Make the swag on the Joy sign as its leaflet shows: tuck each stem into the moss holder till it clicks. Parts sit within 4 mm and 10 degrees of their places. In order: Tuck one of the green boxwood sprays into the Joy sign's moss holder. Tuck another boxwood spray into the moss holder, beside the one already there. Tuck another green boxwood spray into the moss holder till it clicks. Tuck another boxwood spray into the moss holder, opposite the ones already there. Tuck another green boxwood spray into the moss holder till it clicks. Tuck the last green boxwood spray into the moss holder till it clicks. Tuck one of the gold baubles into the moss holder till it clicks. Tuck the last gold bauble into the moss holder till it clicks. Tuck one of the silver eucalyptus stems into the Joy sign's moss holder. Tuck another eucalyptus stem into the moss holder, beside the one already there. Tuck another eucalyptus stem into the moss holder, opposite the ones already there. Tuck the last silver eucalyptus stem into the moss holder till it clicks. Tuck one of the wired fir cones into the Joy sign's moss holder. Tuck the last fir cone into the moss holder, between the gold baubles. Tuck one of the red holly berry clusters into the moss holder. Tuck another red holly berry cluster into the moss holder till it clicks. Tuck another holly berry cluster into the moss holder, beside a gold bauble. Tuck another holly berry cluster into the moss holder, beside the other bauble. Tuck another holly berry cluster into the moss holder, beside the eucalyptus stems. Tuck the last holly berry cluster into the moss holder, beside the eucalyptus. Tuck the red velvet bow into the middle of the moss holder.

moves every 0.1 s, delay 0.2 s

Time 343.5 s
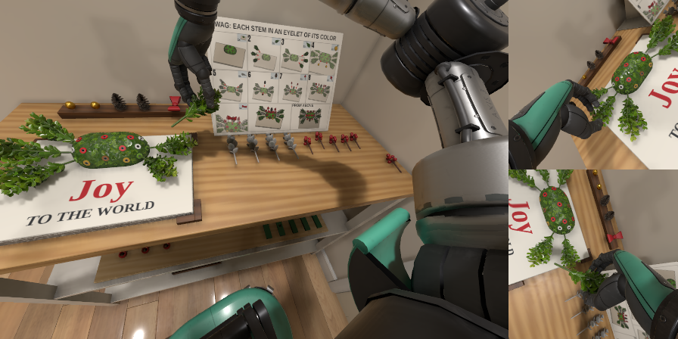C549 R474551336536591478433542561045t515522624i524580625m506582625r490542556l478541552e554509319 L390559303502600508482509402022t515472624i524435626m506435625r490460566l478461560e383526193 E470536

R478541530498511497500
R481538524499507499500e471515499
R483532516500503500500
R486521506501501500500
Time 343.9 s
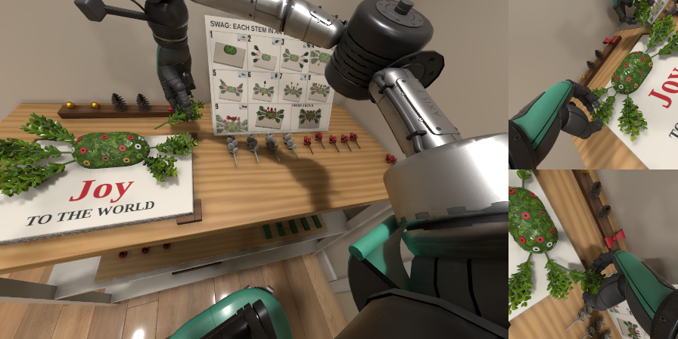C549 R462568347536587466447549569045t515522624i524580625m506582625r490542556l478541552e538515319 L390559302502600508482509402022t515472624i524435626m506435625r490460566l478461560e383526193 E470536

R489513498
R494505497
hold
hold
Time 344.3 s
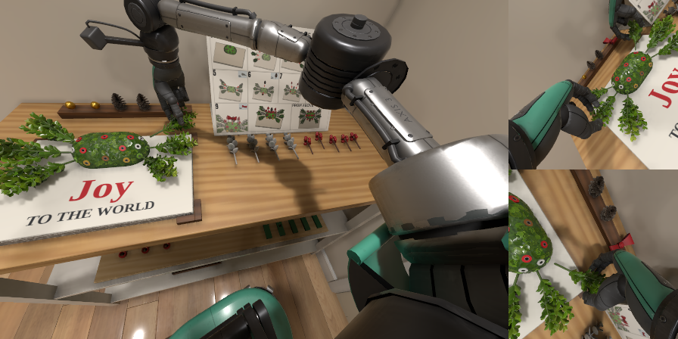C549 R457574348536587466448549570045t515522624i524580625m506582625r490542556l478541552e533518319 L390559302502600508482509402022t515472624i524435626m506435625r490460566l478461560e383526193 E470536

hold
hold
R499501498501500500500
R499501497501500499500
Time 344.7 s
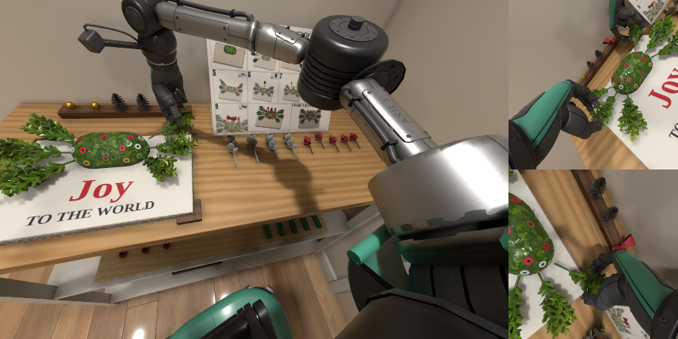C549 R457574348536587466448549570045t515522624i524580625m506582625r490542556l478541552e533518319 L390559302502600508482509402022t515472624i524435626m506435625r490460566l478461560e383526193 E470536

R499501498
hold
hold
hold
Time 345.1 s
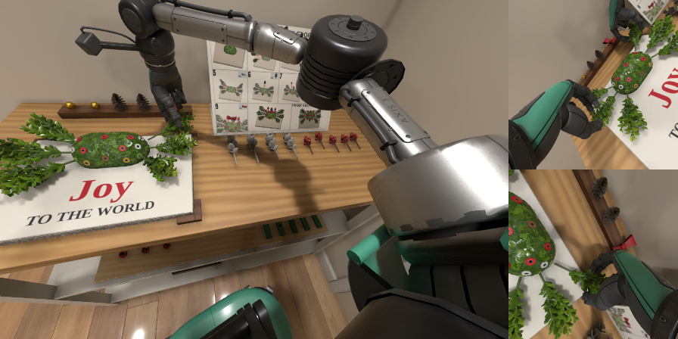C549 R456575347536587467448548571045t515522624i524580625m506582625r490542556l478541552e532518319 L390559302502600508482509402022t515472624i524435626m506435625r490460566l478461560e383526193 E470536

hold
R499499499
R498499498
R498500497
R497500496
R497501496
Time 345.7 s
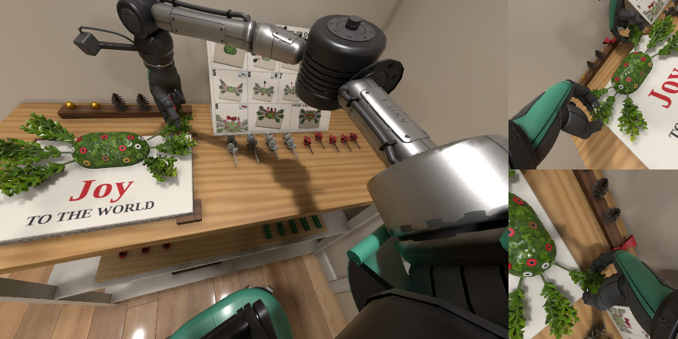C549 R456575347536587467448548571045t515522624i524580625m506582625r490542556l478541552e532518318 L390559302502600508482509402022t515472624i524435626m506435625r490460566l478461560e383526193 E470536

R497500497
hold
hold
hold
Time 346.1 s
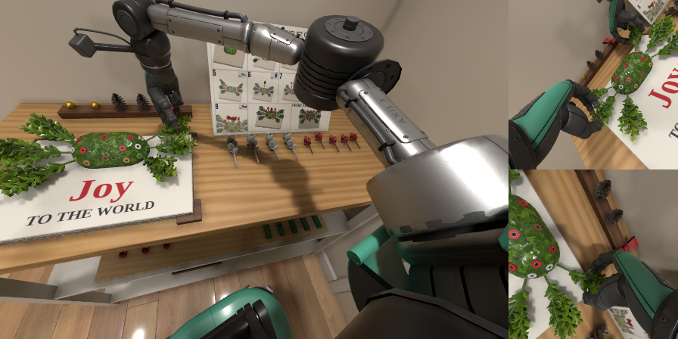C549 R454575346536587467448548571045t515522624i524580625m506582625r490542556l478541552e531518318 L390559302502600508482509402022t515472624i524435626m506435625r490460566l478461560e383526193 E470536

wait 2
R498501498
R496501496
R495501495
R496501496
R497501497
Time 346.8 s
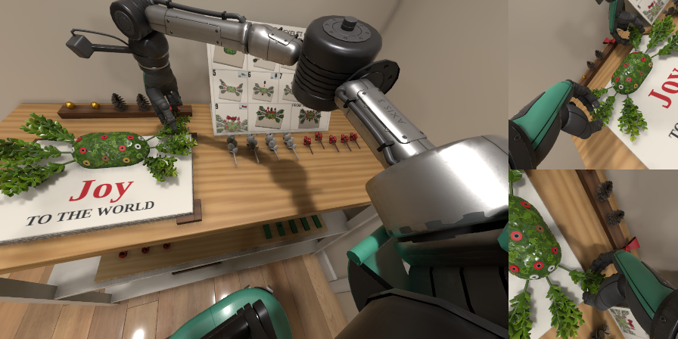C549 R453576345536587467448548571045t515522624i524580625m506582625r490542556l478541552e530519318 L390559302502600508482509402022t515472624i524435626m506435625r490460566l478461560e383526193 E470536

R498500497
hold
hold
hold
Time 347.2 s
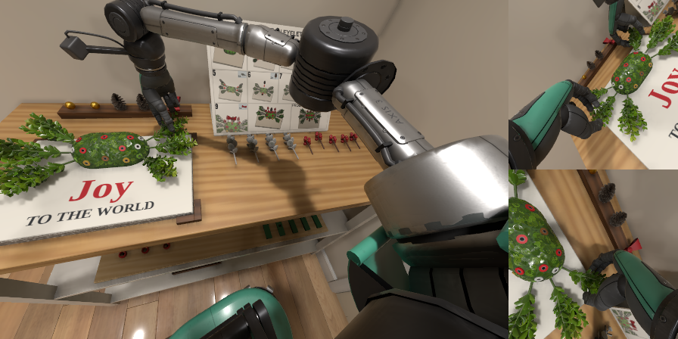C549 R452576344536587467449548571045t514521624i524580625m506582625r490542556l478541552e529519318 L390559302502600508482509402022t515472624i524435626m506435625r490460566l478461560e383526193 E470536

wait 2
R500500499
Rt502513498i499495500m500494499r500501500l500501499
R500500500t501504500i500498500m500498500l500500499
Rt500499500i500501500m500501500r500499500l500499500
R500500499t500499500i500501500m500501500r500499500l500499501
Rt500499500i500502500m500502500
Rt500498500i500503500m500503500
Ri500502500
Ri500500499m500501500
R500500500t500498500i500499500
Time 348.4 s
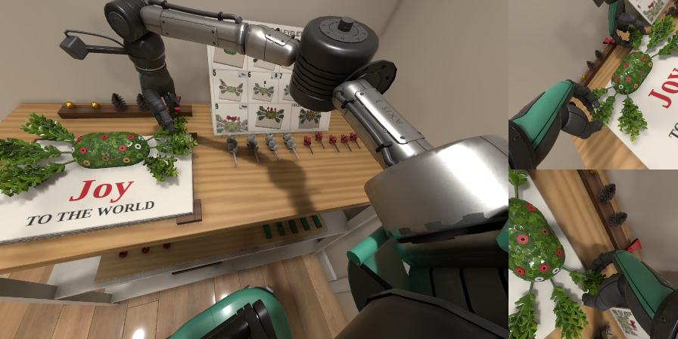C549 R452576344536587467448548571052t514518624i524583625m506586625r490542556l477541552e529519318 L390559302502600508482509402022t515472624i524435626m506435625r490460566l478461560e383526193 E470536

R499500501t500488500i500506500m500506500r500500504l501499503
R498499503t501487500r500499504
R496496504m500503500r500499507
R495492503i500502500m500499500r500500504l500500502
R493486503r500500504
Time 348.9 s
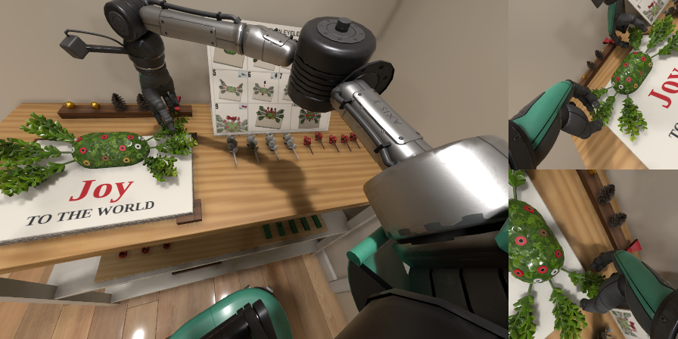C549 R451575345536587467448549570070t515505625i524589625m506591625r490541562l478540555e528519317 L390559302502600508482509402022t515472624i524435626m506435625r490460566l478461560e383526193 E470536

R491482504t500499500l500500502
R489480505r500500502
R489480505r500500502l501500502
R491482504
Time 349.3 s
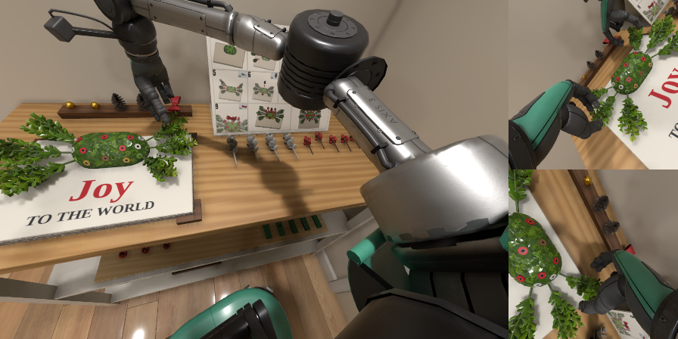C549 R448569347536587467448549570071t515504625i524589625m506590625r490541565l478540557e522517315 L390559302502600508482509402022t515472624i524435626m506435625r490460566l478461560e383526193 E470536

R493486503r500499501
R496492502l500500501
hold
hold
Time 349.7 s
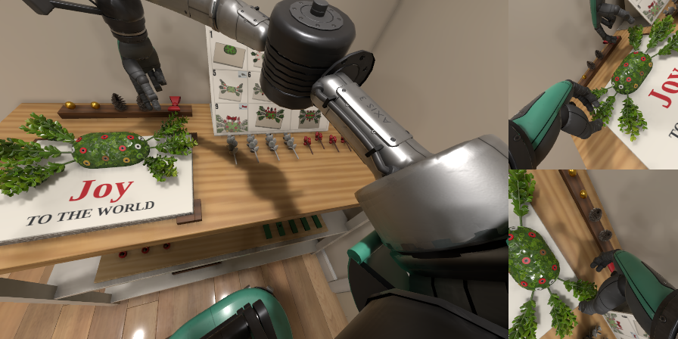C549 R445563348537587467448549570071t515504625i524589625m506590625r490540566l478540559e517516312 L390559302502600508482509402022t515472624i524435626m506435625r490460566l478461560e383526193 E470536

hold
Rl501499501
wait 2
R504492496501500501500t500505500i500494500m500494500 L502499508t500506500i500494500m500494500
R509483491503500502500t500510500i500489500m500489500e525485507 L503500517500500501500t500507500i500493500m500493500
R516474485506500506500t500511500i500488500m500488500e542478512 L505501528500501505500m500494500
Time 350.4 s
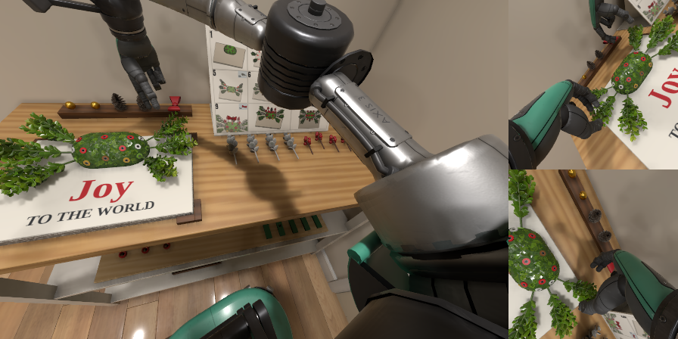C549 R445562348536587467448548571068t515505625i524588625m506588626r490540566l479539560e518515312 L390559304502600508482509402024t515473624i524434626m506434625r490460566l478461560e383526194 E470536

R522469479509499510500t500511500i500488500m500488500e556477513 L507503536500501508500
R526465474511499513500t500510500i500488500m500488500 L509505544501501510500
R528464472512499514500t500509500i500489500m500489500 L510507548501502511500
R527463472513499514500t500510500i500495500m500494500 L509508550501502512500
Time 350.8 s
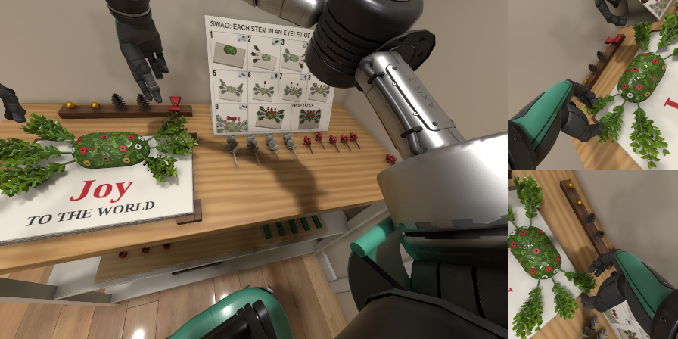C549 R453550340525595479442531575039t515518625i524572625m506573626r490540566l479539560e539506317 L392560318493599508480507402036t515478624i524428626m506428625r490460566l478461560e384524208 E470536

R527464472513499514500t500501499m500498499 L509508550501502513500
R526465472512499513500t501506498i500495499m500495498r500501498l500500499 L509508550501502513500
R526466474511499512500t500503500i500498500m500499500r500501500l500501500e542493490 L509508550502502513500e527495548
R521471479508499509500t500506500i500498500m500498500r500500499l500500499e532493490 L508510550502502512500
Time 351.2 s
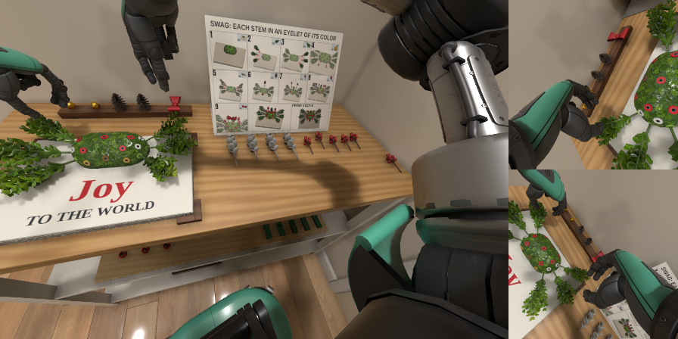C549 R463536329504600499438504578025t515525624i524566625m506566625r490540566l479539560e562502316 L395564339477597508476502403036t515479624i524428626m506428625r490460566l478461560e391524229 E470536

R516477484504499506500t500510498i499496499m500496499r500500497l500500498 L507510548502501512500
R509487491t500499500i500501500m501500500r500500501l500499500 L504513542502501509500
R503495497500500500500t500497501m500502501r500500501l500500501 L501512535502501505500
Rr500500502 L497514521
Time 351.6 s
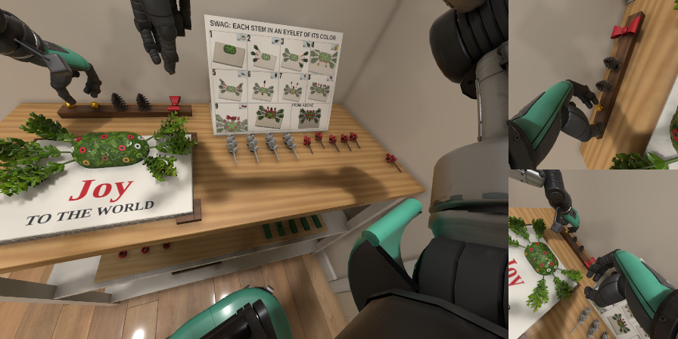C550 R470526323494600507437491577013t515534623i523562625m506562624r490540564l479539558e572500313 L397568358463592510474500404036t515479624i524428626m506428625r490460566l478461560e405524247 E470536

L496513509
L496508502501500501500
hold
hold
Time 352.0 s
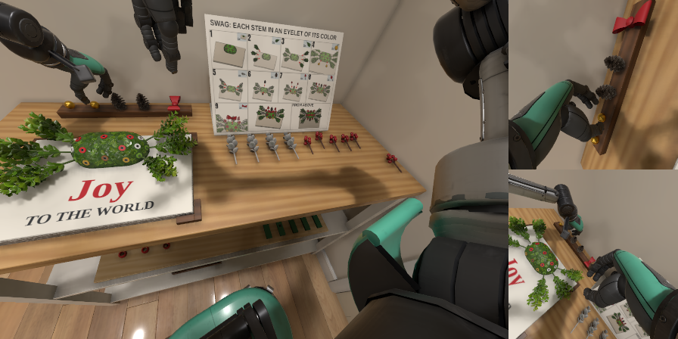C550 R470526323495600507437491577021t515529624i524565625m506565625r490540566l479539560e572500313 L396573364461592511473500404036t515479624i524428626m506428625r490460566l478461560e411528253 E470536

hold
hold
L495505501
L492510503
L491513503
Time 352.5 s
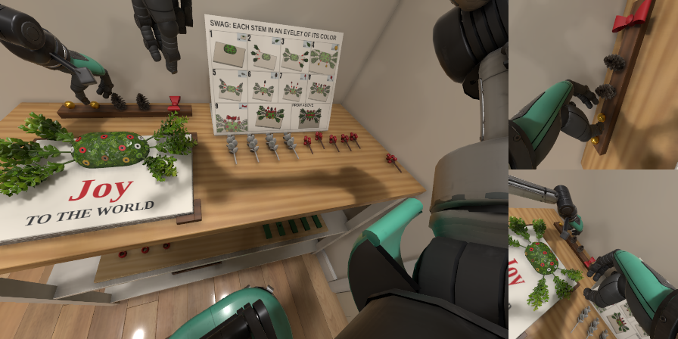C549 R470526323495600507437491577021t515529624i524565625m506565625r490540566l479539560e571500313 L394575365461591511473500404036t515479624i524428626m506428625r490460566l478461560e411528253 E470536

L493512503
L495510502
L497507501
L498503500
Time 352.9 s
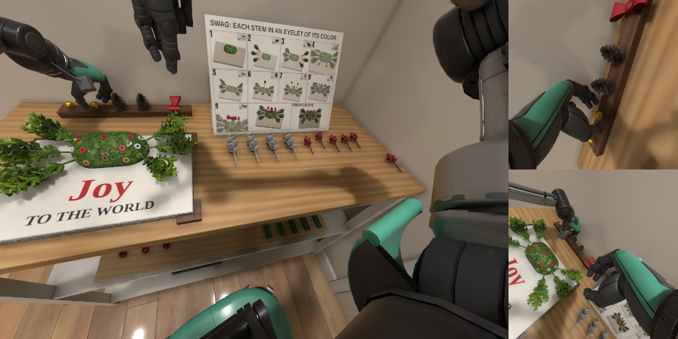C550 R470526323495600507437492577021t515529624i524565625m506565625r490540566l479539560e571500313 L391580366461591511473500404036t515479624i524428626m506428625r490460566l478461560e414531255 E470536

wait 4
Li499499500
L500500500t500497500i500503500m500503500
Lt500495500i500505500m500505500
L500499500m500505500
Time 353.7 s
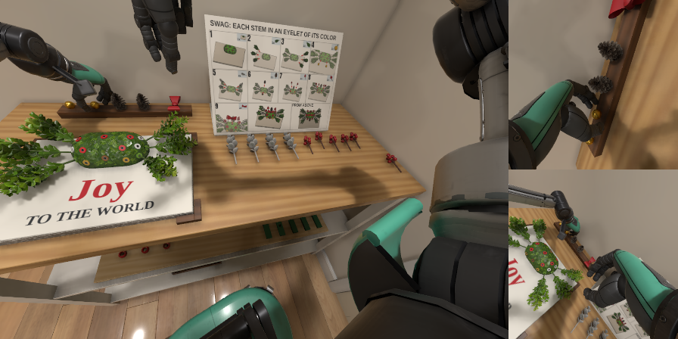C549 R470526323495600507437491577021t515529624i524565625m506565625r490540566l479539560e571500313 L391580366461591511473500404035t515478624i523428625m506428625r490460566l478461560e414532255 E470536

Lt500497500i500506500m500505500
Lt500497500i500505500m500505500
Lt500497500i500505500m500505500
Lt500497500i500506500m500505500
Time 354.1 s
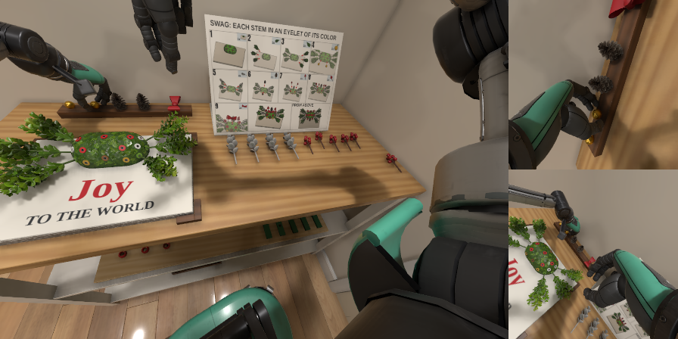C550 R470526323495600507437491577021t515529624i524565625m506565625r490540566l479539560e571500313 L391580366461591511473500404022t515473624i524435626m506436625r490460566l478461560e414532255 E470536

Lt500497500i500506500m500505500
Lt500496500i500506500m500505500
Lt500501500m500503500
Lt500494498i499503498m500502498
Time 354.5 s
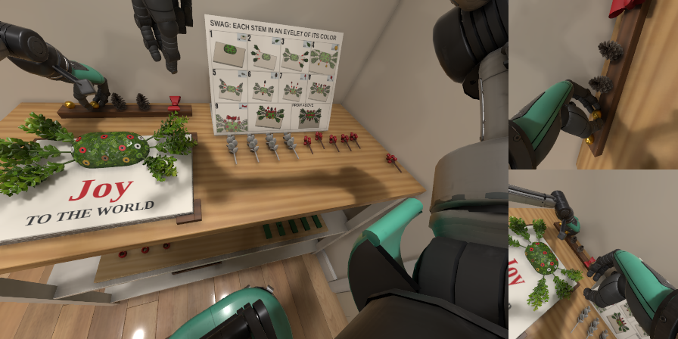C550 R470526323495600507437491577021t515529624i524565625m506565625r490540566l479539560e571500313 L391580366461591511473500404015t515471625i524441626m506441626r490460566l478461560e414532255 E470536

Lt501487496i499505497m500505497r500500497l501500497
Lt502482495i498507497m500507496
L500496499r500500497
L500491500i499508498r500500497l501499498
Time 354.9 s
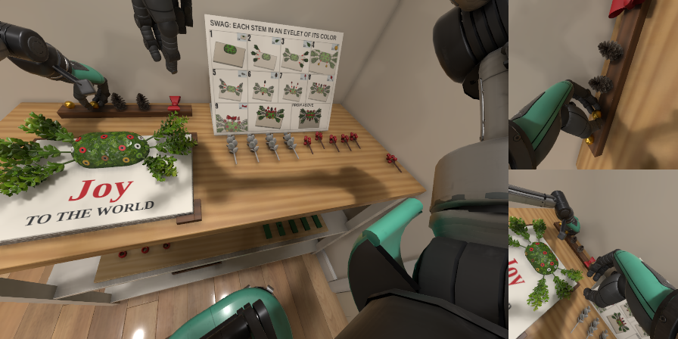C550 R470526323495600507437492577021t515529624i524565625m506565625r490540566l479539560e571500313 L391580366461591511473500404013t515469624i524442625m506441625r490460564l479461557e414532255 E470536

L500484500i499509497m499508497l501499498
L501480500t501485495r500500497l500500498
L500480499t501490497i498506498m499505498r500500497l500500498
L500483500l500500498
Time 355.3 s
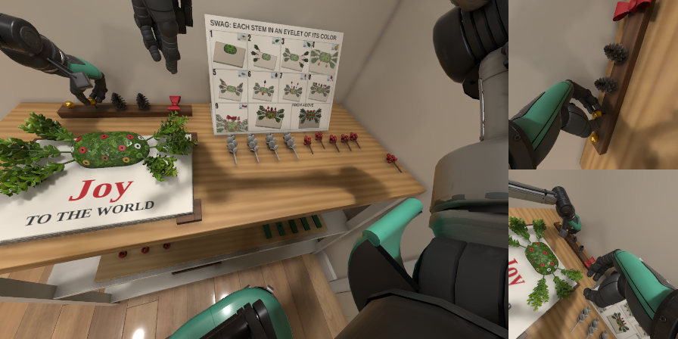C550 R470526323495600507437491577021t515529624i524565625m506565625r490540566l479539560e571500313 L391573366461591511473500404012t515469624i524442625m506442625r490460560l479460555e414529255 E470536

L500489500r500499497l500499498
Li499506498l500499498
hold
hold
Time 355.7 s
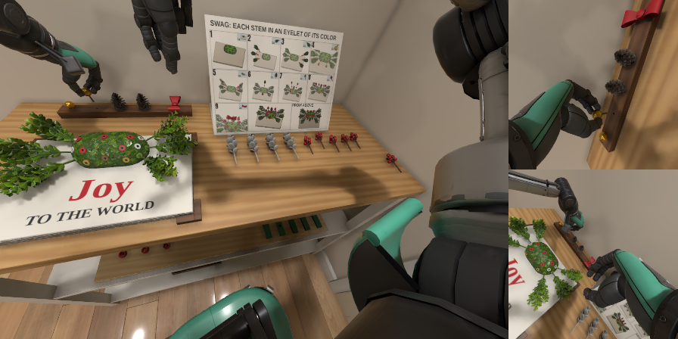C550 R470526323495600507437492577021t515529624i524565625m506565625r490540566l479539560e571500313 L391570366461591511473500404013t516469624i524442625m506442625r490459557l478459552e414527255 E470536

Lt500489497r500498499l500499499
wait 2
L503494493500499499500
L506487485501497498500e477488483
L507482478502494494500r499499500e471485475
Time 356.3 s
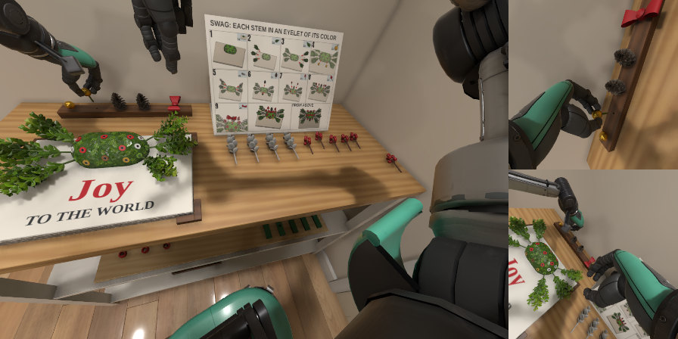C550 R470526323495600507437491577021t515529624i524565625m506565625r490540566l479539560e571500313 L391570365461591511473500404013t515469624i524442625m506442625r490457556l478458551e413527254 E470536

L508482474503490489500t501487496i499507497
L508483474504488487500t501485495i499508497m500506497
L507484476505487486500t501484495
L507486476506487486500i498509497m500507497
